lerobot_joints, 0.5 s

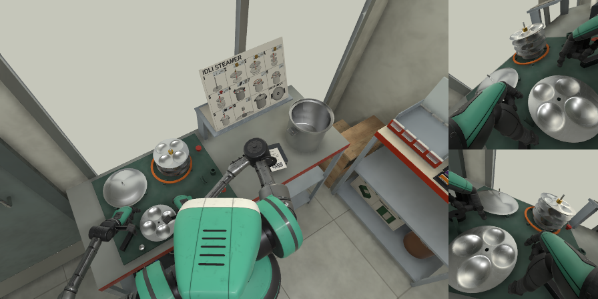R joints 94 26 -105 132 36 -87 127, 370 39 51, 6 26 -96, 99 -16 1, 61, tips 14 -5 124, 15 99 125, 6 43 74, -10 40 66, -21 39 60. L joints 70 83 -79 124 85 -38 13, 428 204 48, -11 -23 -97, -86 50 -2, 59, tips 15 6 125, 15 -93 127, 6 -43 72, -10 -41 64, -22 -39 58. Torso joints 230. Base. Camera -116 91 1252, 46 -28 -84, -52 -86 0
{"right_j1.pos": 94.1, "right_j2.pos": 26.0, "right_j3.pos": -105.4, "right_j4.pos": 131.9, "right_j5.pos": 35.7, "right_j6.pos": -87.3, "right_j7.pos": 126.7, "right_grip.pos": 63, "right_thumb_x.pos": 14.5, "right_thumb_y.pos": -4.6, "right_thumb_z.pos": 124.1, "right_index_x.pos": 14.9, "right_index_y.pos": 98.7, "right_index_z.pos": 125.3, "right_middle_x.pos": 6.2, "right_middle_y.pos": 43.5, "right_middle_z.pos": 73.9, "right_ring_x.pos": -9.8, "right_ring_y.pos": 40.3, "right_ring_z.pos": 65.7, "right_little_x.pos": -21.1, "right_little_y.pos": 39.4, "right_little_z.pos": 59.6, "left_j1.pos": 70.4, "left_j2.pos": 83.1, "left_j3.pos": -78.8, "left_j4.pos": 124.2, "left_j5.pos": 85.0, "left_j6.pos": -38.3, "left_j7.pos": 12.9, "left_grip.pos": 61, "left_thumb_x.pos": 14.5, "left_thumb_y.pos": 5.5, "left_thumb_z.pos": 124.5, "left_index_x.pos": 15.2, "left_index_y.pos": -93.1, "left_index_z.pos": 127.2, "left_middle_x.pos": 6.2, "left_middle_y.pos": -43.4, "left_middle_z.pos": 72.1, "left_ring_x.pos": -9.6, "left_ring_y.pos": -40.5, "left_ring_z.pos": 64.1, "left_little_x.pos": -21.5, "left_little_y.pos": -38.9, "left_little_z.pos": 58.4, "t1.pos": 229.6, "forward.pos": 0.0, "left.pos": 0.0, "turn_left.pos": 0.0}

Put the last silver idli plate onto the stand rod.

{"right_j1.pos": 93.5, "right_j2.pos": 25.7, "right_j3.pos": -106.4, "right_j4.pos": 131.2, "right_j5.pos": 34.7, "right_j6.pos": -86.9, "right_j7.pos": 126.9, "right_grip.pos": 63, "right_thumb_x.pos": 14.5, "right_thumb_y.pos": -4.7, "right_thumb_z.pos": 124.0, "right_index_x.pos": 14.9, "right_index_y.pos": 98.7, "right_index_z.pos": 125.3, "right_middle_x.pos": 6.2, "right_middle_y.pos": 43.5, "right_middle_z.pos": 74.0, "right_ring_x.pos": -9.9, "right_ring_y.pos": 40.5, "right_ring_z.pos": 64.9, "right_little_x.pos": -20.8, "right_little_y.pos": 39.4, "right_little_z.pos": 59.7, "left_j1.pos": 70.0, "left_j2.pos": 83.1, "left_j3.pos": -79.0, "left_j4.pos": 124.5, "left_j5.pos": 83.7, "left_j6.pos": -37.7, "left_j7.pos": 14.2, "left_grip.pos": 61, "left_thumb_x.pos": 14.7, "left_thumb_y.pos": 4.8, "left_thumb_z.pos": 124.4, "left_index_x.pos": 15.1, "left_index_y.pos": -97.4, "left_index_z.pos": 126.3, "left_middle_x.pos": 6.2, "left_middle_y.pos": -43.5, "left_middle_z.pos": 72.0, "left_ring_x.pos": -9.6, "left_ring_y.pos": -40.6, "left_ring_z.pos": 63.9, "left_little_x.pos": -21.4, "left_little_y.pos": -38.9, "left_little_z.pos": 58.4, "t1.pos": 229.1, "forward.pos": 0.0, "left.pos": 0.0, "turn_left.pos": 0.0}
